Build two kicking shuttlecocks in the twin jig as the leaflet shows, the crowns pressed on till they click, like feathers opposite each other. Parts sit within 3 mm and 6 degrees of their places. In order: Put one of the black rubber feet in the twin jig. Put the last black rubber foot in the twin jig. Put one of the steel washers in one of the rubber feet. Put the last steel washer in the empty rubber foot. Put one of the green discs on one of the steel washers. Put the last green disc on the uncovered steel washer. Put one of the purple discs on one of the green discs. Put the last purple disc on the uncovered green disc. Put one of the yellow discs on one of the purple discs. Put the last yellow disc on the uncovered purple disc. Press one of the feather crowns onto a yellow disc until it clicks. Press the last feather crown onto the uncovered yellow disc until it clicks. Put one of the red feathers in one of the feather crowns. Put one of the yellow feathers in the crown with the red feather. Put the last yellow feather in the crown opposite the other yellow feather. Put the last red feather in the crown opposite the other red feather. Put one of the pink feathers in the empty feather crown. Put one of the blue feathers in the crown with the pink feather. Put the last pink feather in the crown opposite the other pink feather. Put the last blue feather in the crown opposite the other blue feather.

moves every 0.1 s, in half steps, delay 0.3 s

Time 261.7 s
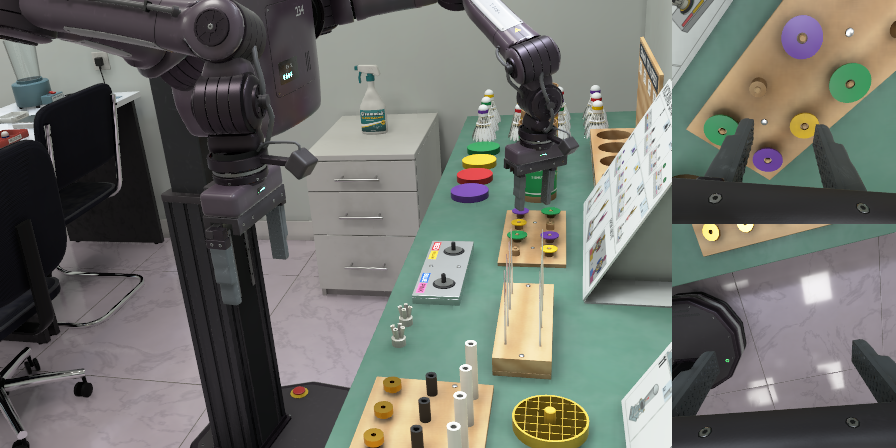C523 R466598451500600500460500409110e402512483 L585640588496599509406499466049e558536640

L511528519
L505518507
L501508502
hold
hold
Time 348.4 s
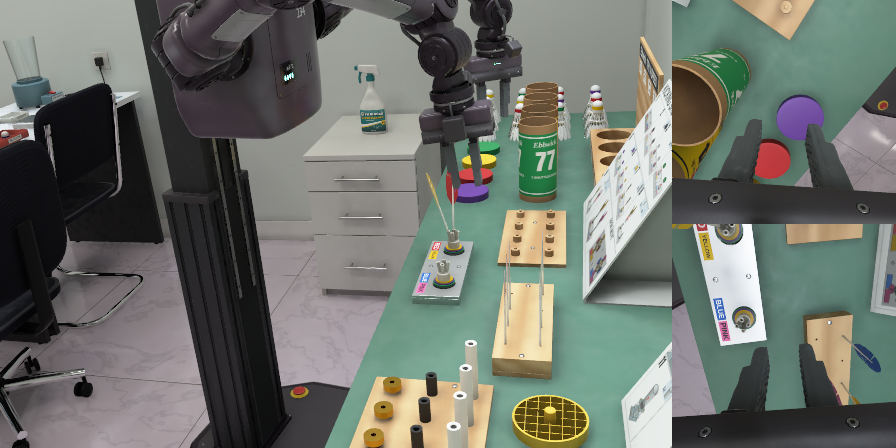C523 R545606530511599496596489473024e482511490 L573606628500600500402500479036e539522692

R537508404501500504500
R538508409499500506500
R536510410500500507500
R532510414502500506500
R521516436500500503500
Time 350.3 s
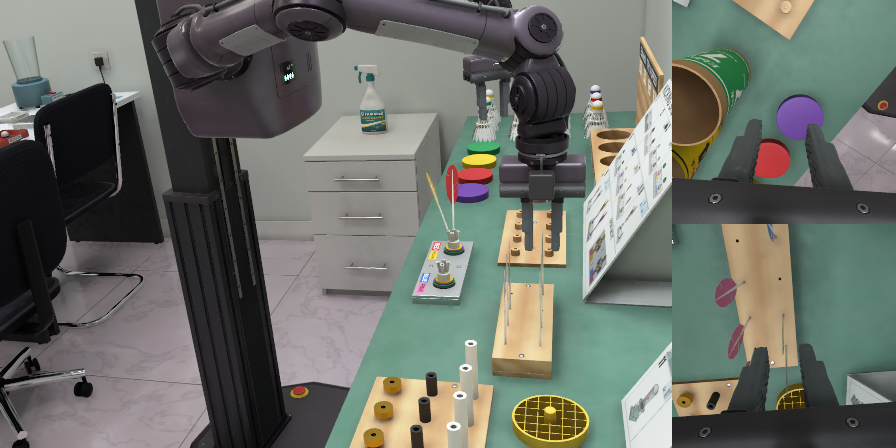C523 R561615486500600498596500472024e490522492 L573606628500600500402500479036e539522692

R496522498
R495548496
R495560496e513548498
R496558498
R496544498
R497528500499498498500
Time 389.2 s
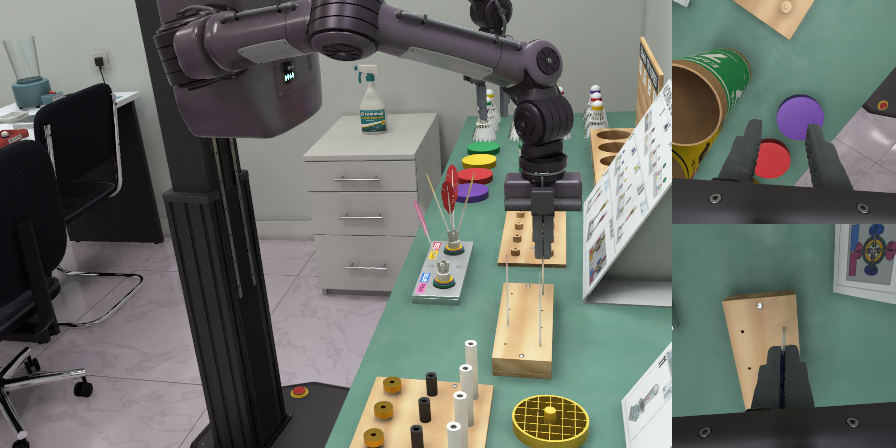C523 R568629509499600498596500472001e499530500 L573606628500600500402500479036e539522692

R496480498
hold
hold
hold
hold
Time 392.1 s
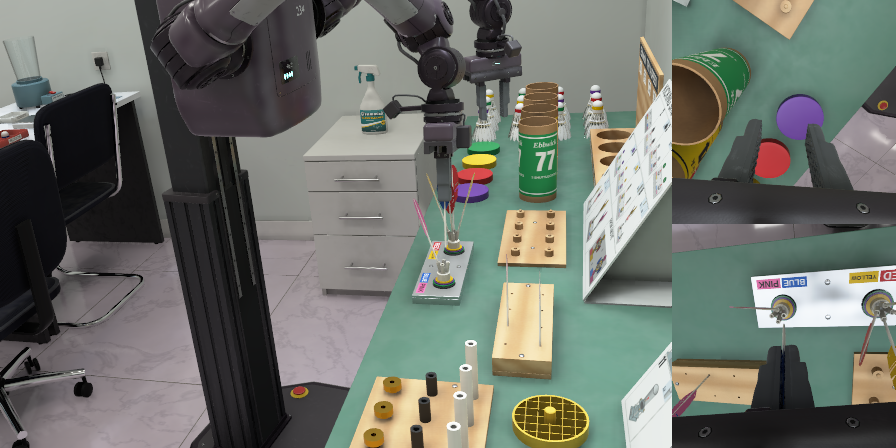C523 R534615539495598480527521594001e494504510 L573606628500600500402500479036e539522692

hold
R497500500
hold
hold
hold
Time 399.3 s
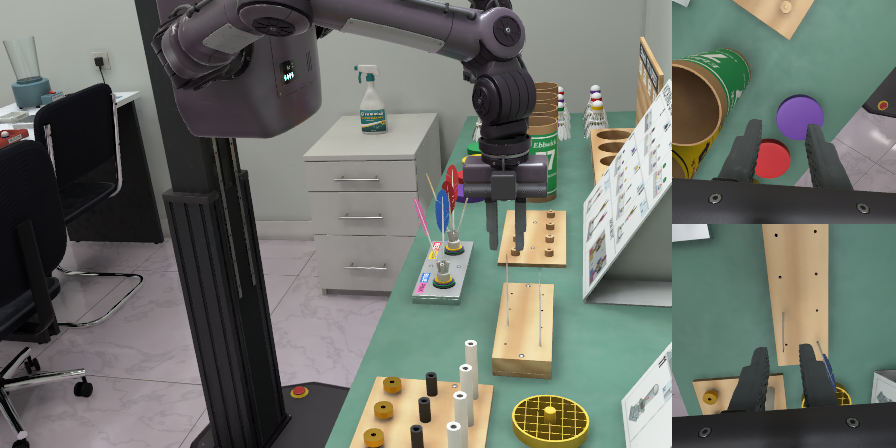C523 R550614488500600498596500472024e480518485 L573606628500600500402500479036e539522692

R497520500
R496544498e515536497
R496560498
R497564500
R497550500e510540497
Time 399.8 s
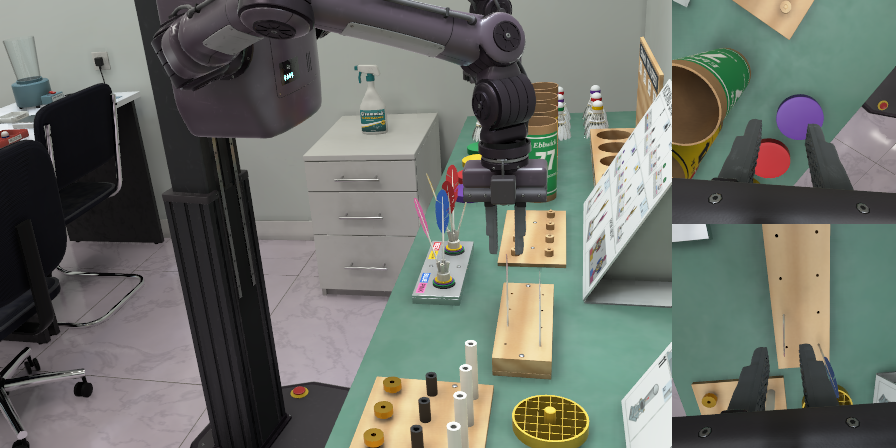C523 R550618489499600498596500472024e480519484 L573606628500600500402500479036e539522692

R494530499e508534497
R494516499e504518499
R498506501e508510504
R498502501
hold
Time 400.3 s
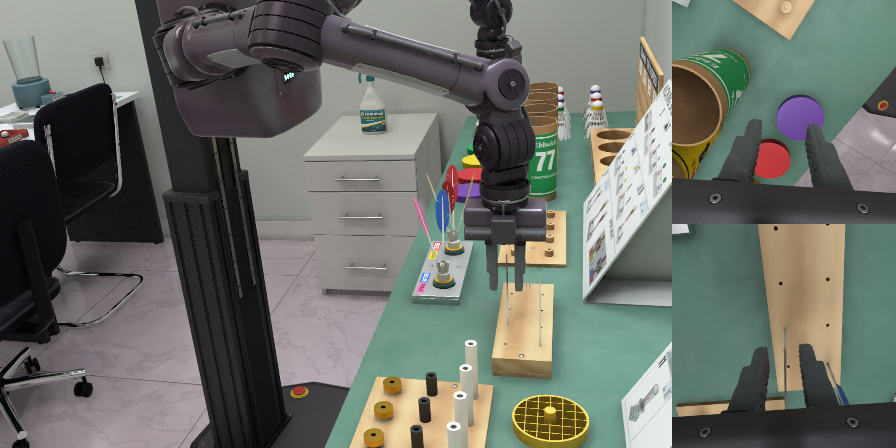C523 R549631488499600498596500472024e482529483 L573605628500600500402500479036e539522692

R497500500500500500476
hold
hold
hold
hold
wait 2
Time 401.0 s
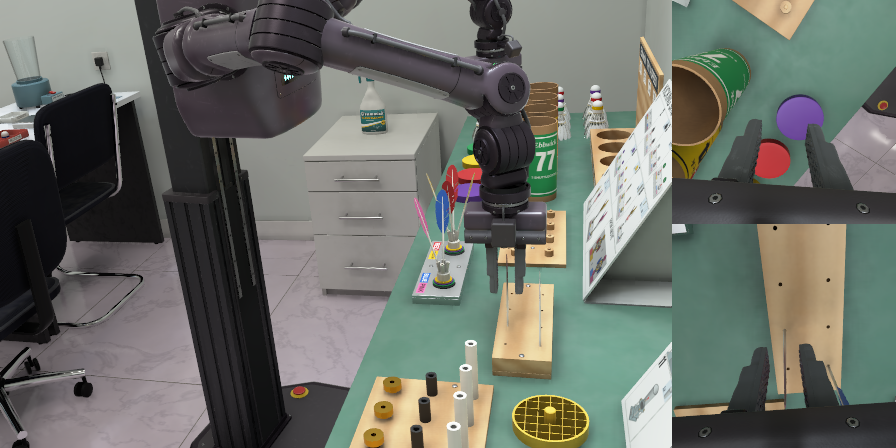C523 R549632488500600498596500472024e482530483 L573606628500600500402500479036e539522692

hold
R497496500
R498490501
R498480501
R497460500
R496444498
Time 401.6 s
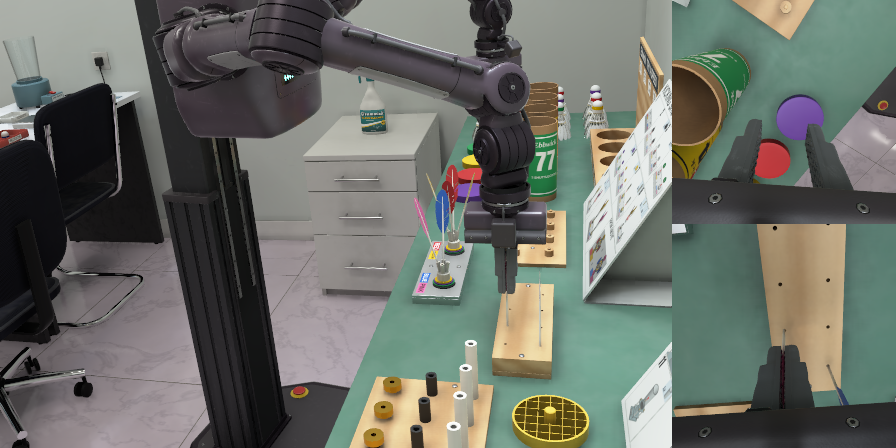C523 R549632488500600498596500472001e482530483 L573606628500600500402500479036e539522692

R496448498
R497464500
R499482498
R500494500
hold
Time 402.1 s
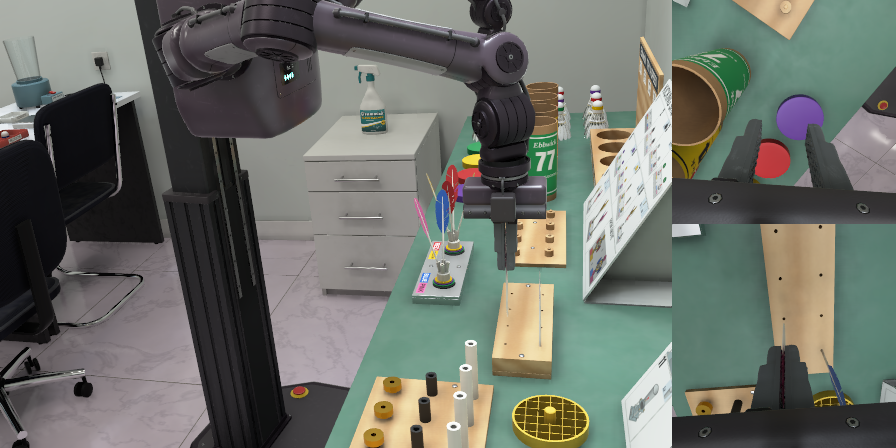C523 R549621488500600498596500472001e480525482 L573606628500600500402500479036e539522692

hold
R490496524501500504500
R484492553503500508500
R479486577504502509500
R475482592504502512500e526480526
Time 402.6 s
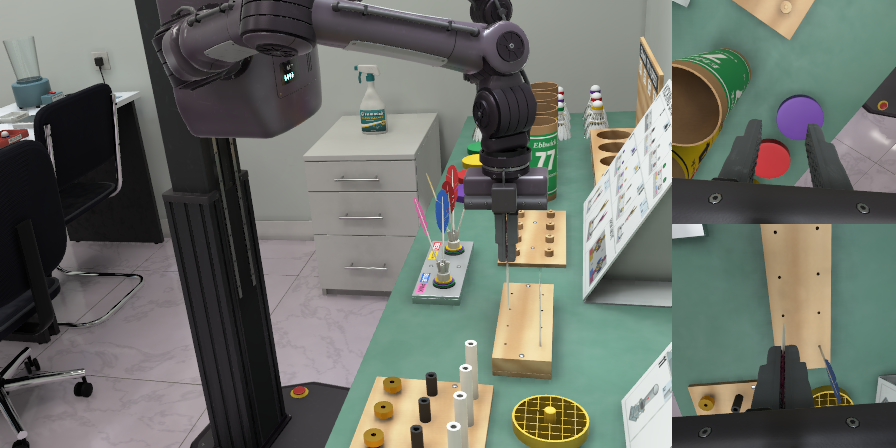C523 R550619488500600498596500472001e480524482 L573606628500600500402500479036e539522692

R470482600505500514500e530470535
R467484605508500514500e530470538
R467486605508502514500e533480540
R469488594505502514500e532492534
R477510561504500509500e525510521
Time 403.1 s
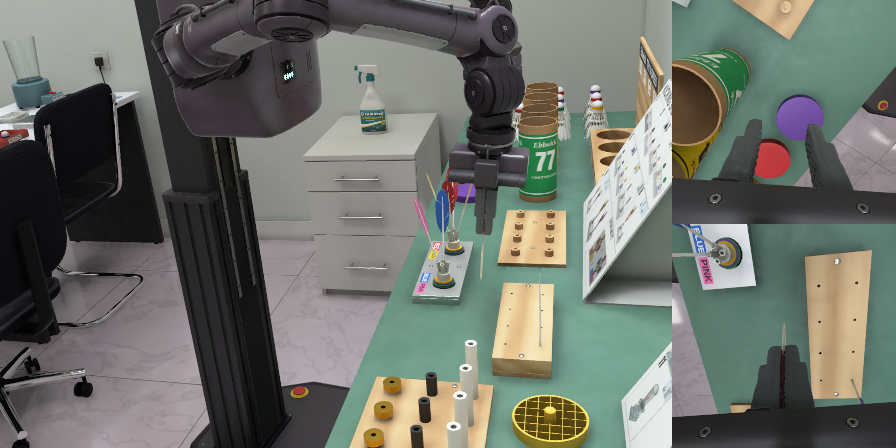C523 R544615510490599502595510472001e484520487 L573606628500600500402500479036e539522692

R487530527
R491528509
R493514500
hold
hold
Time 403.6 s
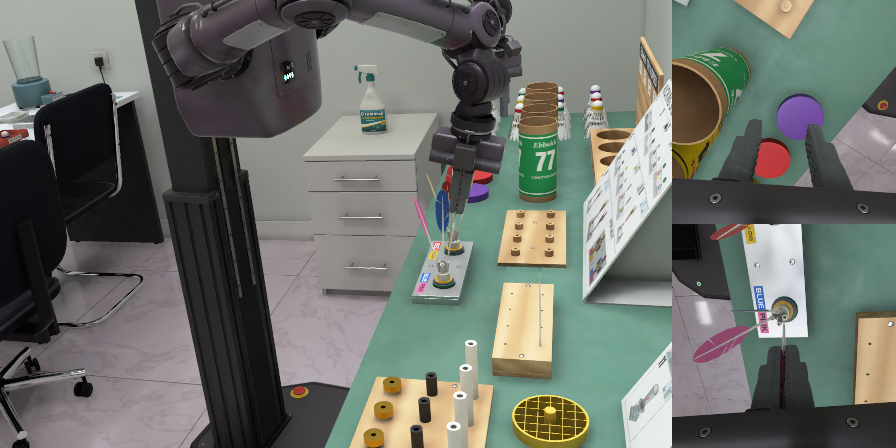C523 R538617530480598506594521472001e491519494 L573606628500600500402500479036e539522692

hold
hold
hold
hold
R496500498
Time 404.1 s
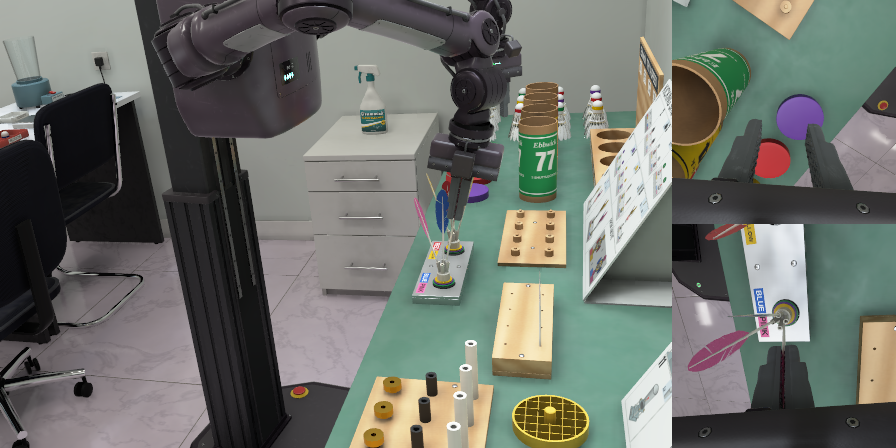C523 R537619530480598506594521472001e491520493 L573606628500600500402500479036e539522692

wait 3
R497500500
R500504500
R500506503
R498504504
R497504502
R496506501
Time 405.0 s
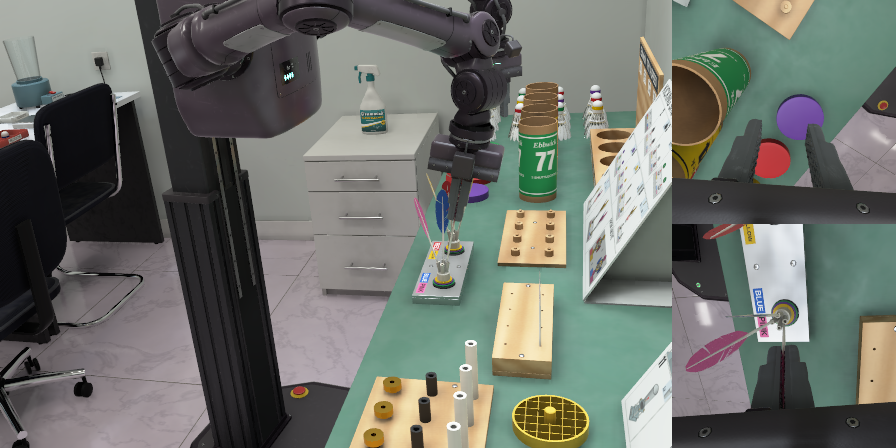C523 R537619530480598506594521472001e491520493 L573606628500600500402500479036e539522692

R494508499
R494508499
R494508499
R494508499
R494508499
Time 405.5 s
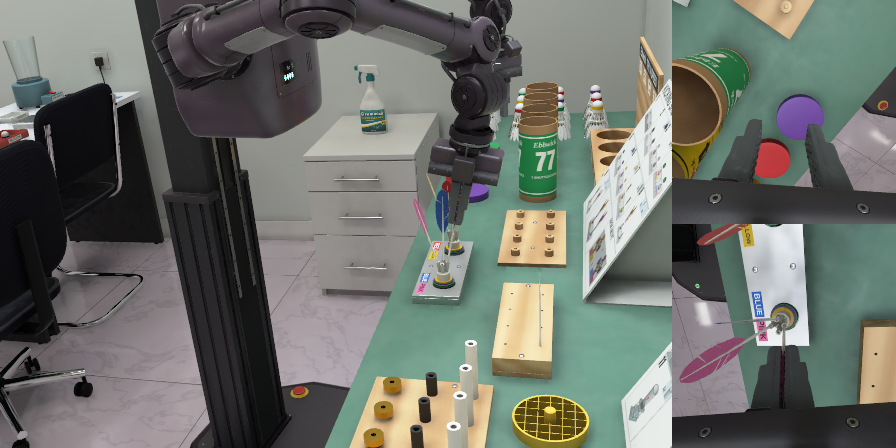C523 R537621531480598506594521472001e491522494 L573606628500600500402500479036e539522692

R494508499
R497506500
hold
hold
hold
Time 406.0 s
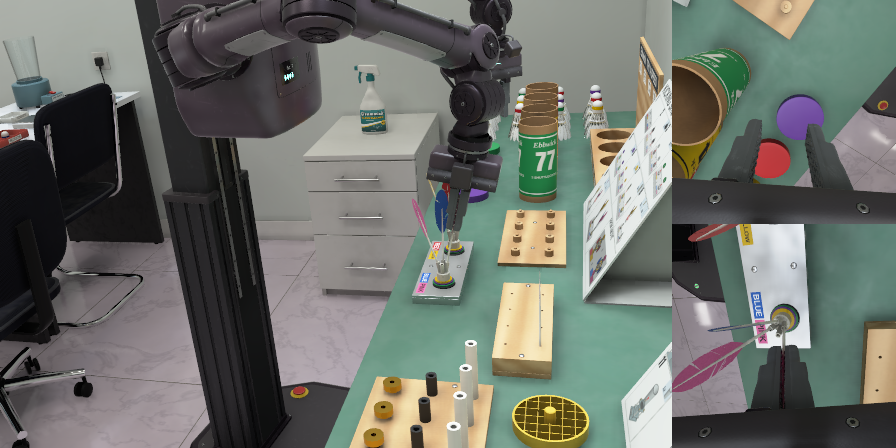C523 R537624531480598506594521472001e492523493 L573606628500600500402500479036e539522692

hold
hold
hold
R497498500500500500523
hold
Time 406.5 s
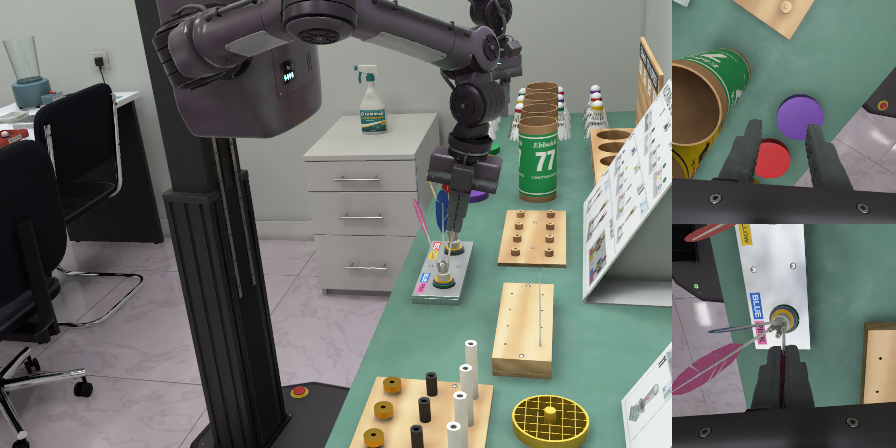C523 R537624531480598506594521472001e492523493 L573606628500600500402500479036e539522692

hold
hold
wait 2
R499490498
R504468495
R509442491
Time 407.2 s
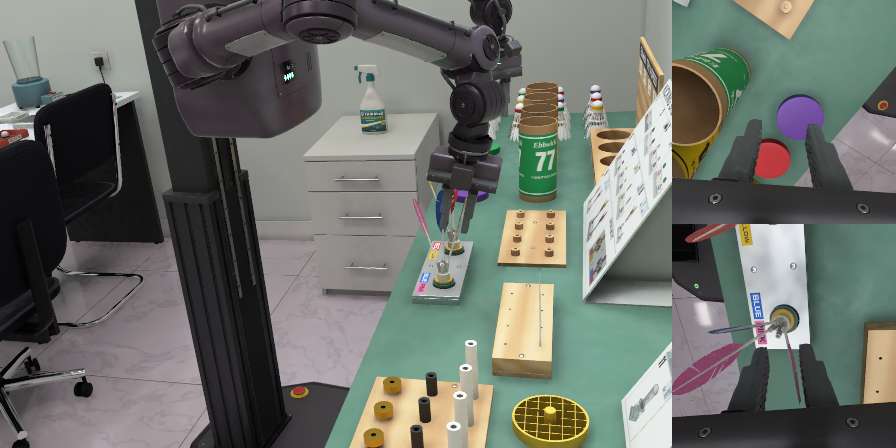C523 R537624531480598506594521472024e492523493 L573606628500600500402500479036e539522692

R515422487e496452518
R523420474499500498500e490436524
R526446444498500494500e488458511
R528476416497500492500e487486495
R528500401496500491500e490502490
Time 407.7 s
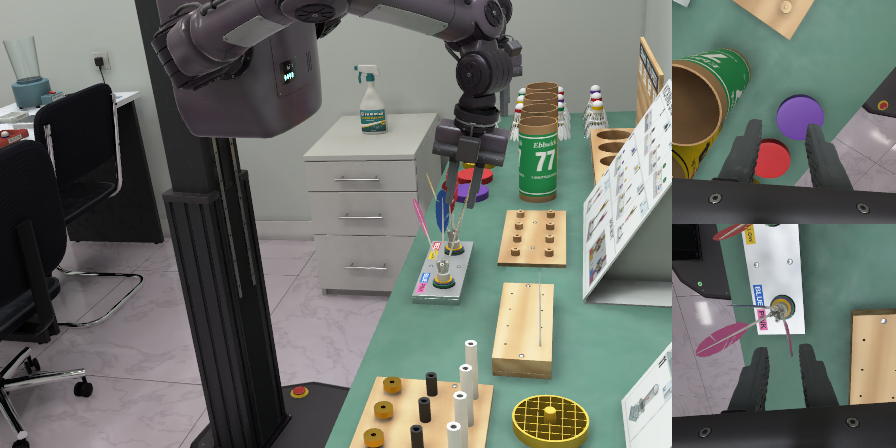C523 R540610528480598506594521472024e490516495 L573606628500600500402500479036e539522692

R528510401495498489500e493512487
R525510404495498489500e497518485
R523508405496500491500e499516488
R523508402496500491500
R525508401495498489500
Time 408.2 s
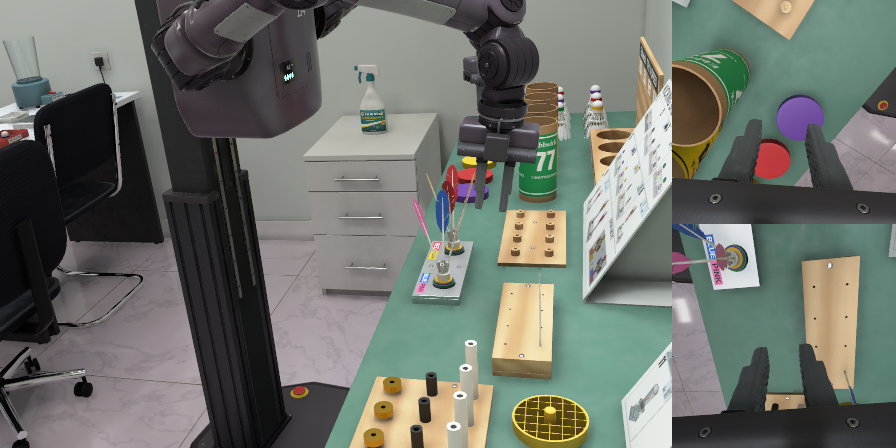C523 R549607505488599502595512472024e486511493 L573606628500600500402500479036e539522692

R530512400495498489500e511534495
R524516414496500491500e515546494
R512524447498500494500
R502524479
R499516496
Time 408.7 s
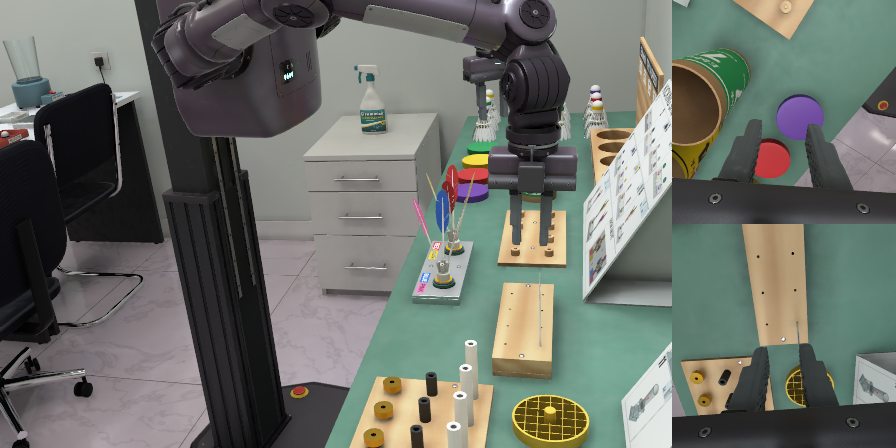C523 R557610477497600499596502472024e486517490 L573606628500600500402500479036e539522692

R498508501
hold
hold
hold
hold
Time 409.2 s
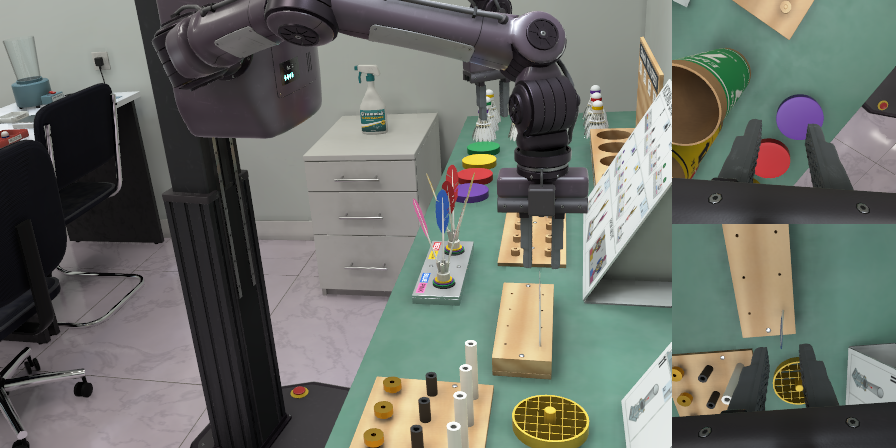C523 R558614472499600498596501473024e488522489 L573606628500600500402500479036e539522692

R497498502
R495498503
R495498503
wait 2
R496520501
R496544501e507536495
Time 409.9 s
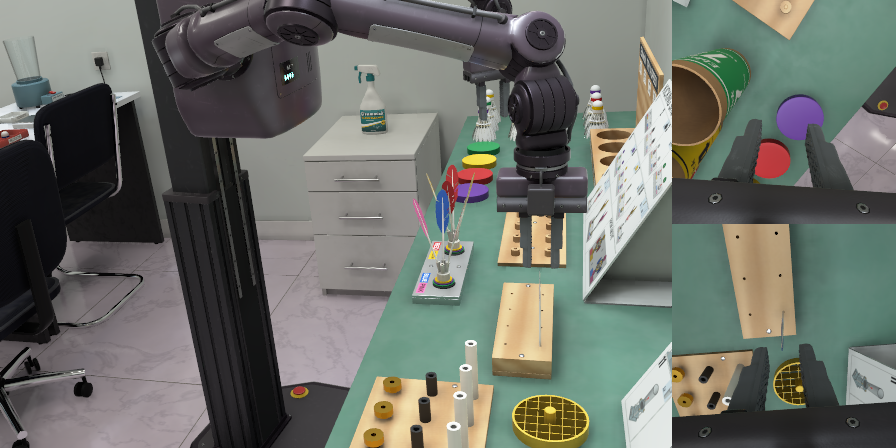C523 R558614473499600498596500473024e487522489 L573606628500600500402500479036e539522692

R496560501e509546496
R496562501e512548499
R496548501e511542502
R496530501e506528501
R496516501499500498500
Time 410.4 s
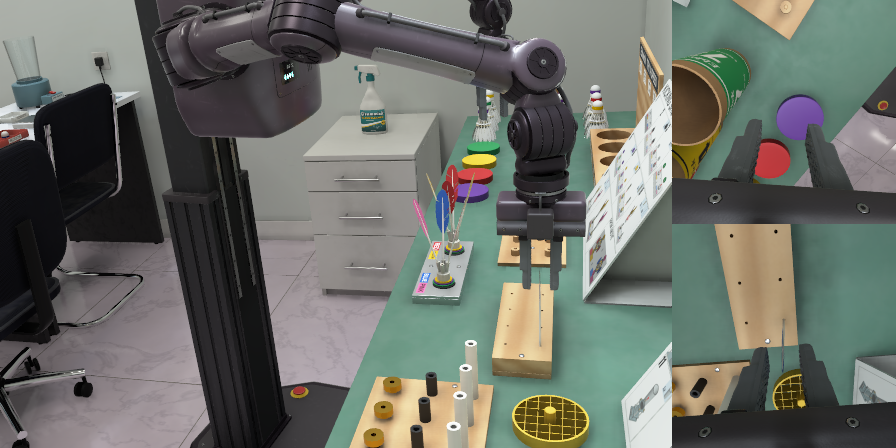C523 R558625473499600498596501473024e488528488 L573606628500600500402500479036e539522692

R496508501
R497504502
hold
hold
R497498500500500500476
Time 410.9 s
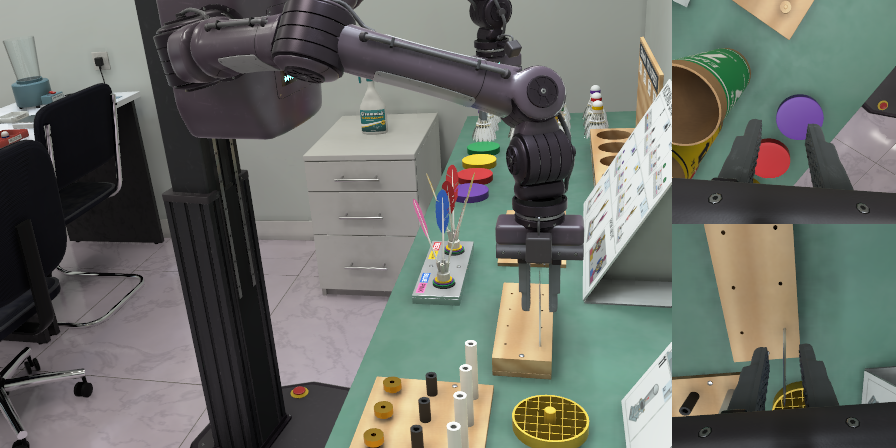C523 R557631473499600498596500472024e489534487 L573605628500600500402500479036e539522692

hold
hold
hold
hold
hold
R496498501
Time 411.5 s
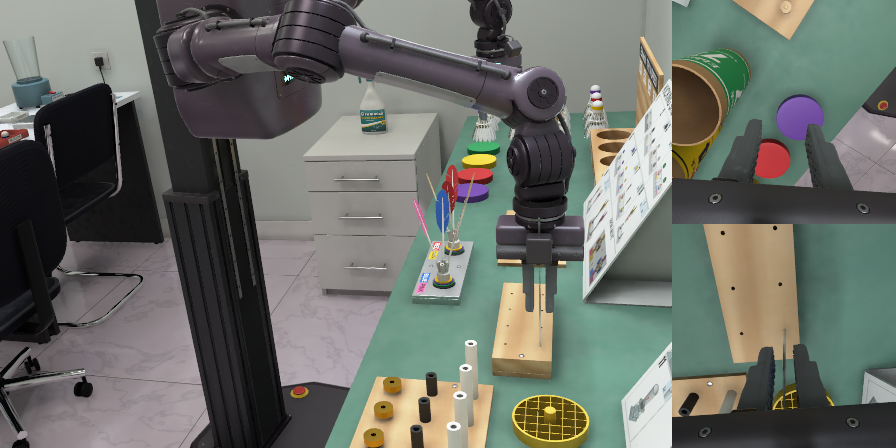C523 R557632473499600498596500473008e489534487 L573606628500600500402500479036e539522692

R496490501
R494478502
R496458501
R496444501
R496448501
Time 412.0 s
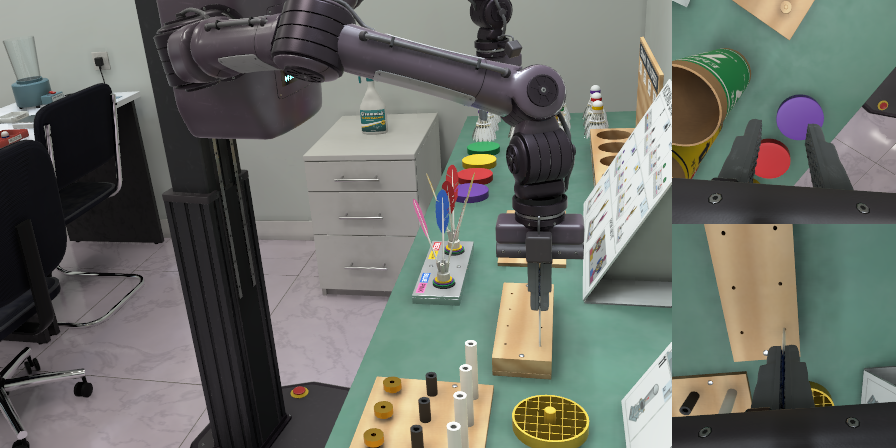C523 R557630473500600498596500472001e488534487 L573606628500600500402500479036e539522692

R497462500
R499480498
hold
hold
R497500502
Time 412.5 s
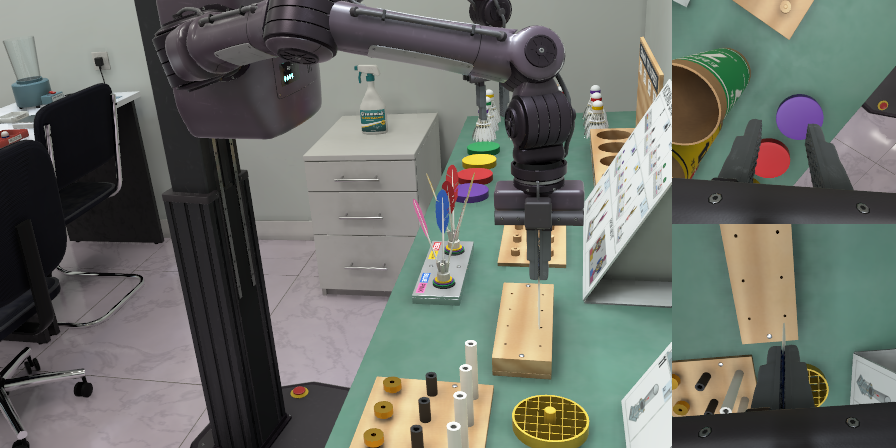C523 R557618473500600498596500472001e487528487 L573605628500600500402500479036e539522692

R495498506500498500500
R485494523502482496500
R476490542504464495500
R466488556505450494500
R460490565505442494500
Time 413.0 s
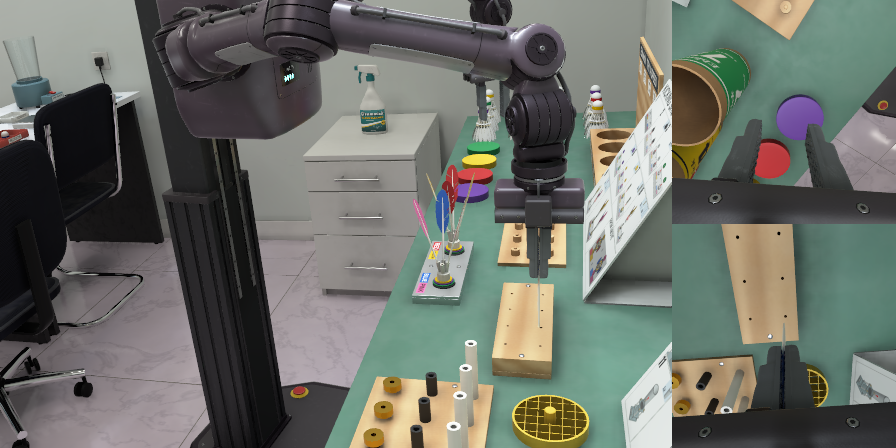C523 R557618474500600498597500475001e486527487 L573606628500600500402500479036e539522692

R457492570504440492500
R459492573506438491500e464480484
R462492574507438493500e476484490
R464494573505438494500e480490492
R461494572505438494500
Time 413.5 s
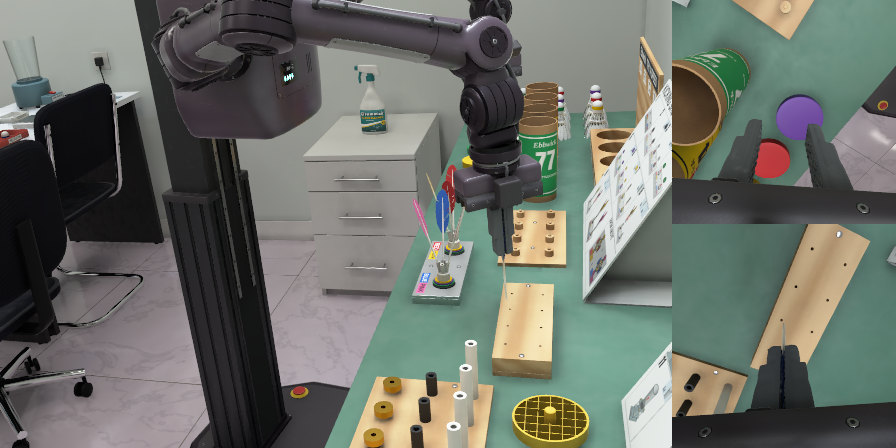C523 R547616491506600504596493526001e474523479 L573606628500600500402500479036e539522692

R458492572505440494500
R455490571507440493500
R454492567507440493500
R463494561505444494500
R471502553504452495500e506492505
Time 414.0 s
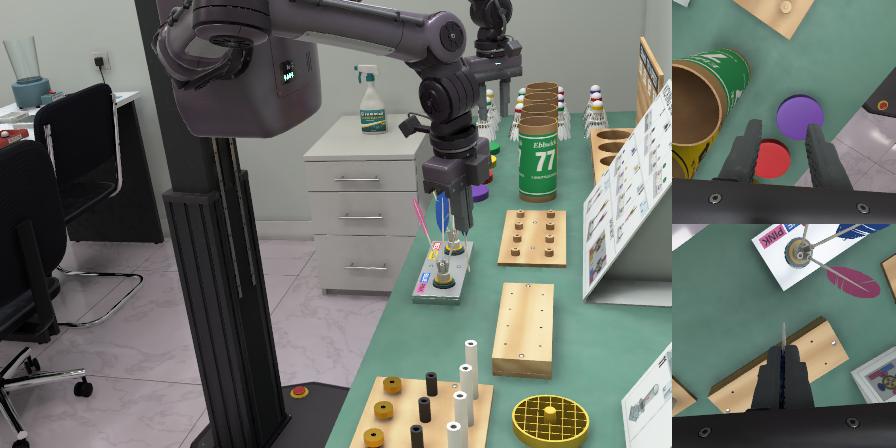C523 R537614512508599513564485576001e467519477 L573606628500600500402500479036e539522692

R483518534503472498500
R494530516
R499524506
R500512503
hold
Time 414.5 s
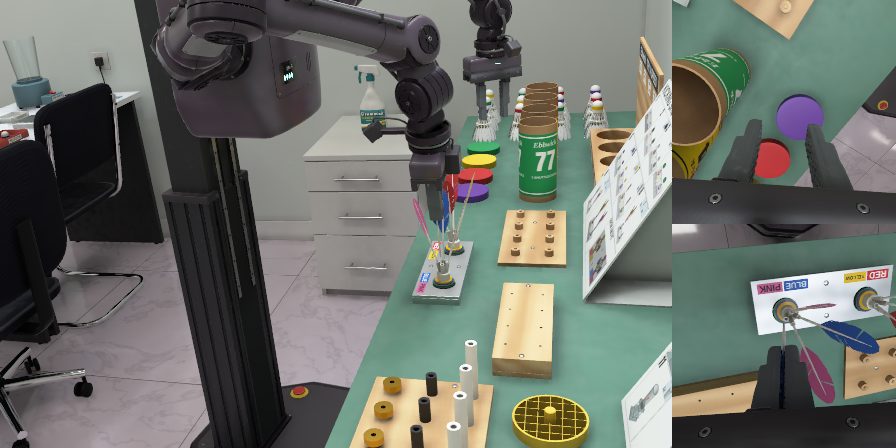C523 R529616525506598519527480594001e465518477 L573606628500600500402500479036e539522692

hold
hold
R497498500
hold
hold
hold
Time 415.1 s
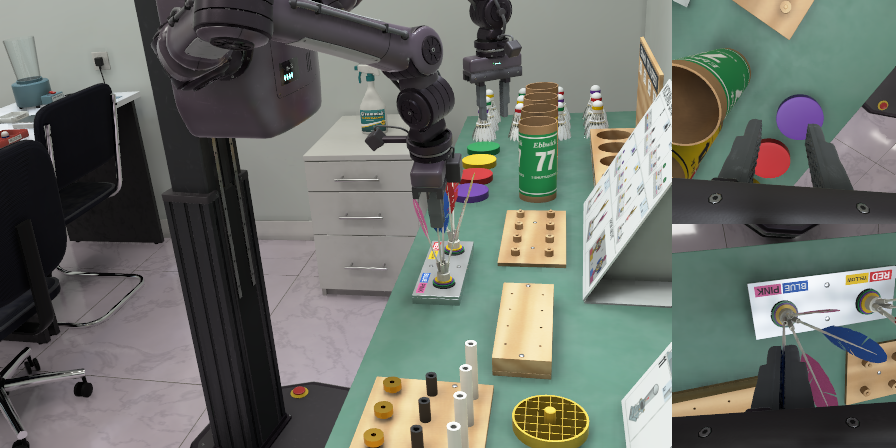C523 R530619526506598520528480594001e467520477 L573606628500600500402500479036e539522692

R499500498
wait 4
R498500504
R496504505
R498504504
R498504501
R497500500
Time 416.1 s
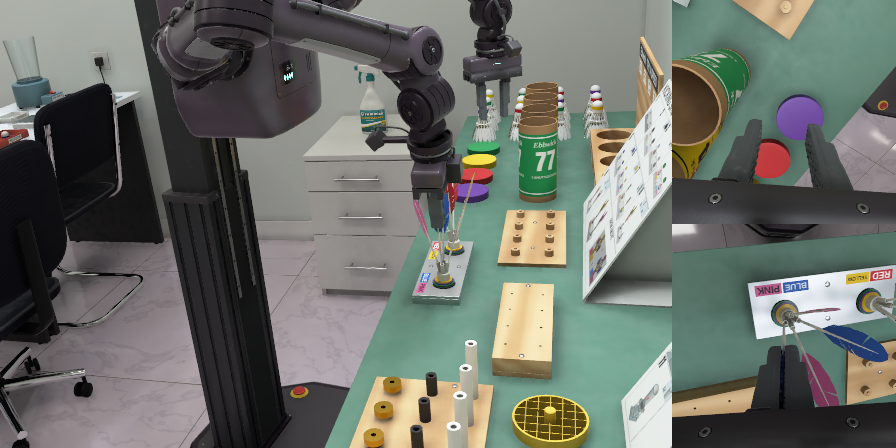C523 R530619526506598520528480594001e467520477 L573606628500600500402500479036e539522692

hold
hold
hold
hold
hold
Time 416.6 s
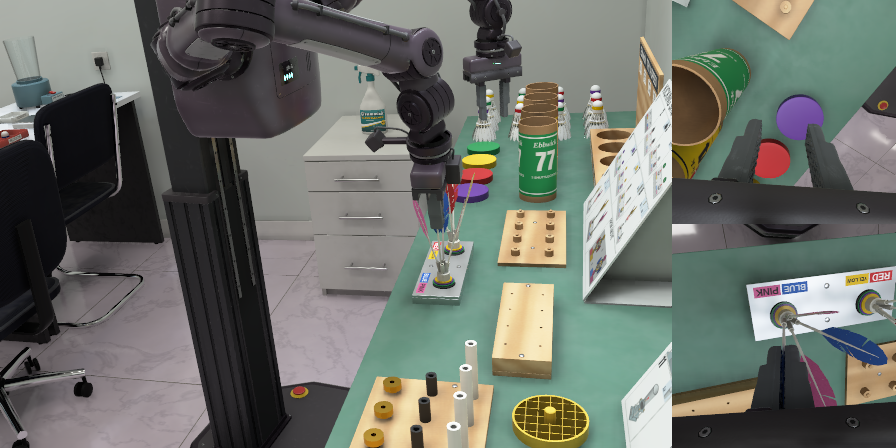C523 R530620526506598520528480594001e468520477 L573606628500600500402500479036e539522692

hold
R498498501
R500498500
R498500501
R498502501
R498506501
R498508501
R497508502
R498508504
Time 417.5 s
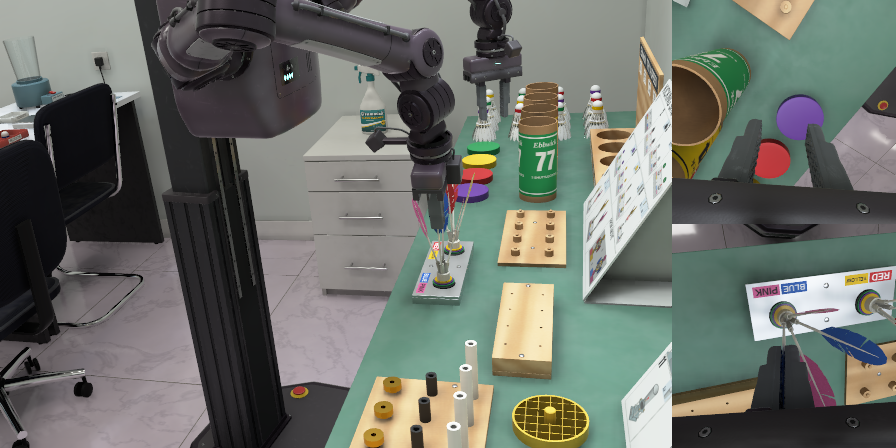C523 R530620527506598520528480594001e468520477 L573606628500600500402500479036e539522692

R498508504
R497508502
R497508502
R498508501
hold
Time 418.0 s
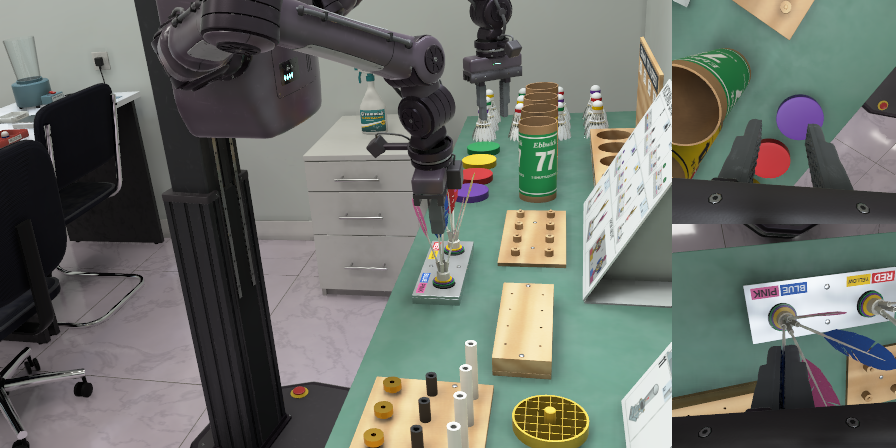C523 R530622527506598520528480594001e469522477 L573606628500600500402500479036e539522692

hold
hold
hold
hold
R498498501500500500523
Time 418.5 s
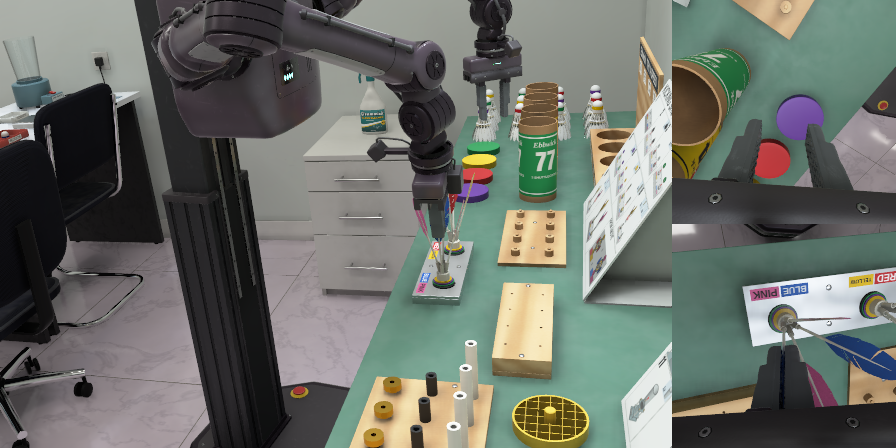C523 R530624528506598520528480594001e470523477 L573606628500600500402500479036e539522692

hold
hold
R497500500
hold
hold
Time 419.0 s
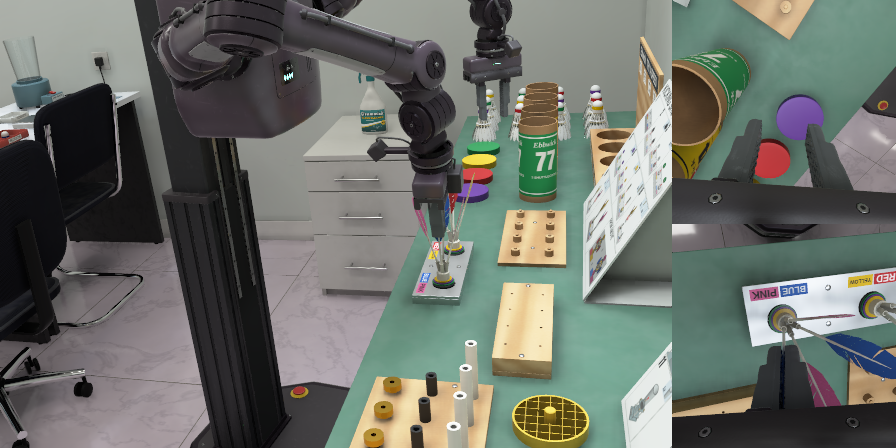C523 R530624528505598520528480594006e470522477 L573606628500600500402500479036e539522692

R497498500
R497480495
R495456489
R493430490499500498500
R491410494496500498500
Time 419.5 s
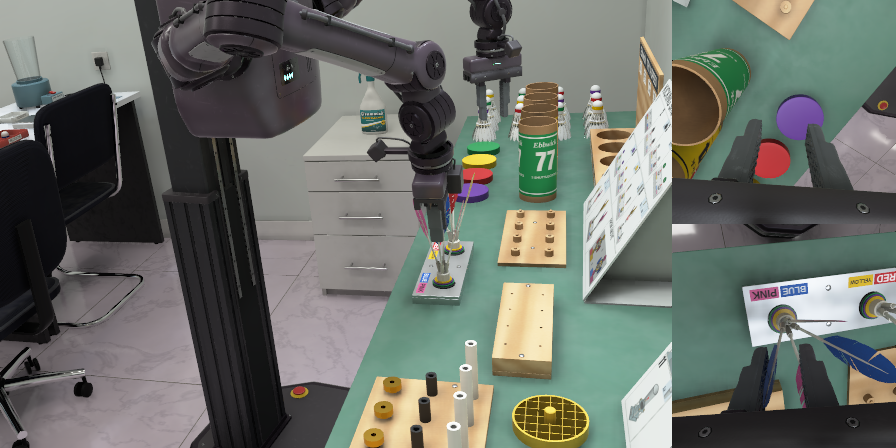C523 R530624528505598520528480594024e470523477 L573606628500600500402500479036e539522692

R490404514485500493500e487446517
R491414539471502487500e515432538
R493436545468502486500
R495460538473500490500
R495480521484500494500
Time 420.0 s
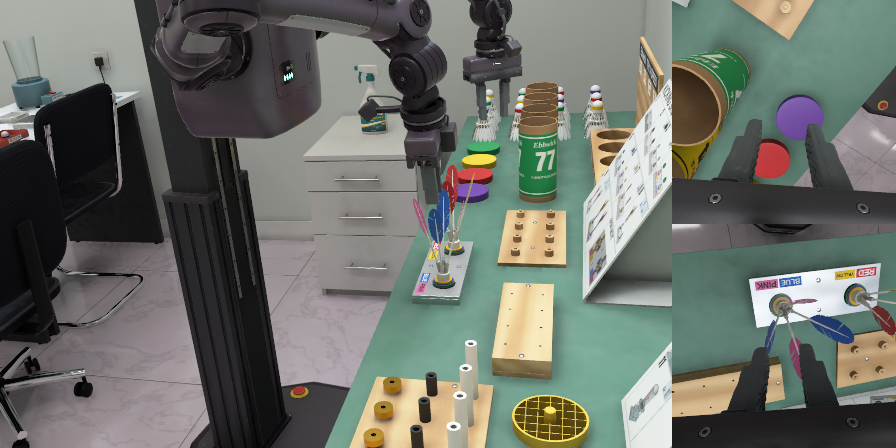C523 R529604527509599515527483595024e463513478 L573605628500600500402500479036e539522692

hold
hold
hold
R507516510494500509506
R516536523487502519500
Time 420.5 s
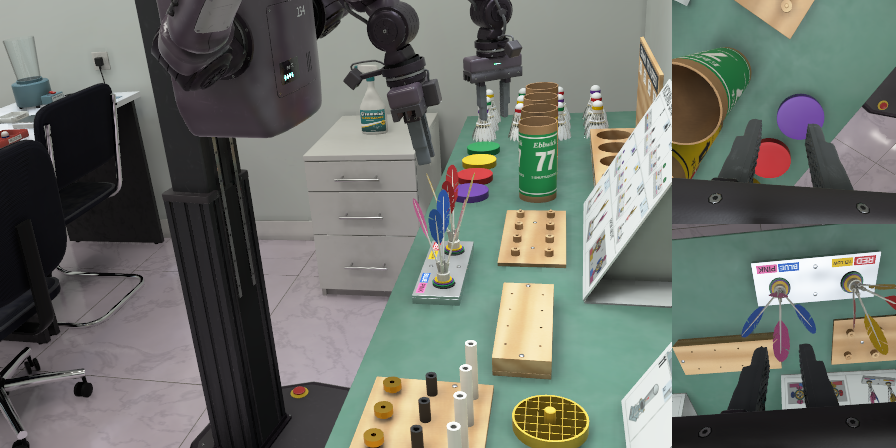C523 R528594535517598494528501596024e469503486 L573606628500600500402500479036e539522692

R523554533478502528500
R526564536476502532500e617518613
R512570521483502522497e580522585
R499568498e540528535
R492554486
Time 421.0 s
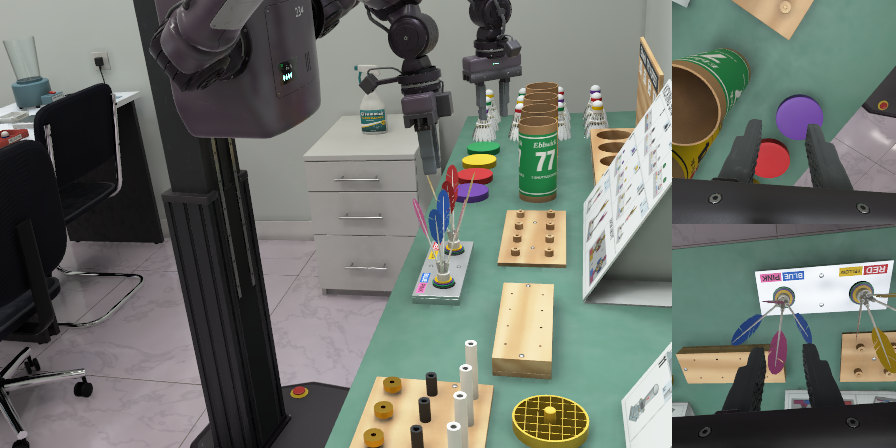C523 R531602539503599485528513595030e485503498 L573605628500600500402500479036e539522692

R494540485
R497524492
R500512497499500498479
hold
R497500500500500500500
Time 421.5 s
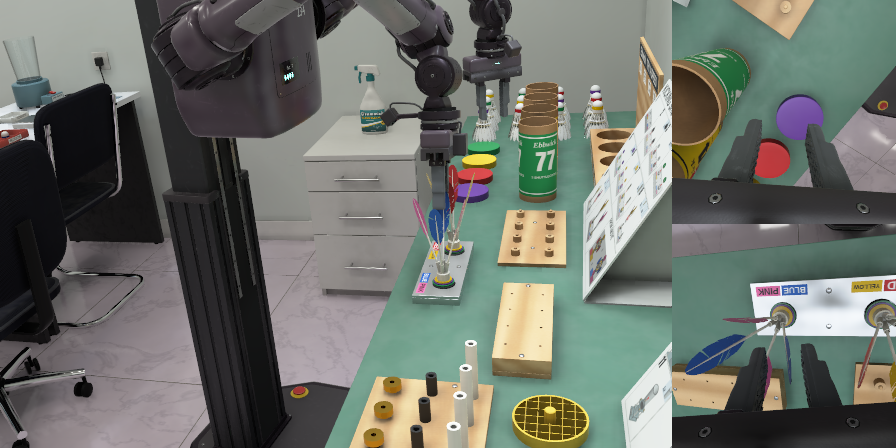C523 R533619540494597478527523594027e497510508 L573605628500600500402500479036e539522692

hold
R496498498500500500524
hold
hold
hold
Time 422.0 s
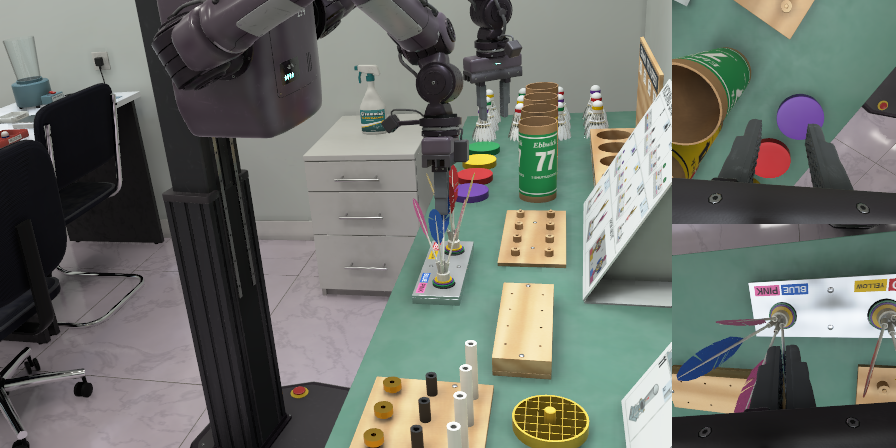C523 R533620540494597477527523593003e497511508 L573606628500600500402500479036e539522692

hold
hold
R497494500
R499470506
R502444513
